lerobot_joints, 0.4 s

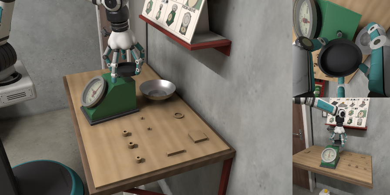R joints 48 19 87 7 71 -10, 466 -401 212, 13 3 -99, 77 -63 8, 97, tips 0 -59 147, 89 -29 145, 32 45 146, -32 44 146, -89 -29 145. Torso joints 585. Base. Camera 55 -1219 604, 45 74 -50, 85 -52 -1
{"j1.pos": 47.5, "j2.pos": 19.0, "j3.pos": 86.5, "j4.pos": 6.9, "j5.pos": 70.8, "j6.pos": -10.3, "grip.pos": 61, "thumb_x.pos": 0.0, "thumb_y.pos": -59.1, "thumb_z.pos": 146.7, "index_x.pos": 89.0, "index_y.pos": -29.1, "index_z.pos": 144.9, "middle_x.pos": 32.3, "middle_y.pos": 44.6, "middle_z.pos": 146.2, "ring_x.pos": -32.3, "ring_y.pos": 44.1, "ring_z.pos": 146.3, "little_x.pos": -88.7, "little_y.pos": -28.7, "little_z.pos": 145.5, "t1.pos": 585.1, "forward.pos": 0.0, "left.pos": 0.0, "turn_left.pos": 0.0}

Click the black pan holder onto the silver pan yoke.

{"j1.pos": 45.3, "j2.pos": 13.0, "j3.pos": 94.7, "j4.pos": 7.4, "j5.pos": 68.3, "j6.pos": -8.5, "grip.pos": 52, "thumb_x.pos": 0.0, "thumb_y.pos": -41.2, "thumb_z.pos": 144.3, "index_x.pos": 88.7, "index_y.pos": -28.8, "index_z.pos": 145.0, "middle_x.pos": 22.8, "middle_y.pos": 32.3, "middle_z.pos": 144.2, "ring_x.pos": -22.5, "ring_y.pos": 30.9, "ring_z.pos": 144.1, "little_x.pos": -88.6, "little_y.pos": -28.7, "little_z.pos": 145.5, "t1.pos": 585.2, "forward.pos": 0.0, "left.pos": 0.1, "turn_left.pos": 0.0}
